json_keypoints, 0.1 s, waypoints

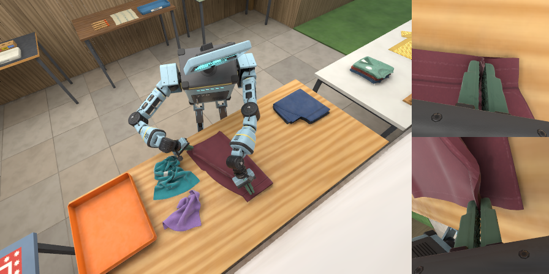R 458 -172 835, -29 58 -77, 30 -70 -64, 4. L 784 147 834, 52 37 -77, 36 -91 -20, 6. Base. Camera 1105 -50 1874, -57 -1 -82, 9 99 -8
{"right": {"points": [492.4, -240.7, 927.3, 454.5, -163.3, 842.9, 461.6, -180.0, 827.7]}, "left": {"points": [722.5, 102.4, 926.9, 789.1, 135.0, 831.6, 779.9, 158.5, 836.7]}, "base": [0.0, 0.0, 0.000]}

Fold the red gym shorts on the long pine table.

{"right": {"points": [494.0, -244.1, 924.0, 456.6, -168.4, 838.1, 462.8, -182.5, 825.4]}, "left": {"points": [723.2, 102.9, 926.5, 789.9, 134.5, 831.0, 780.3, 159.1, 836.2]}, "base": [-0.2, 0.4, 0.000]}
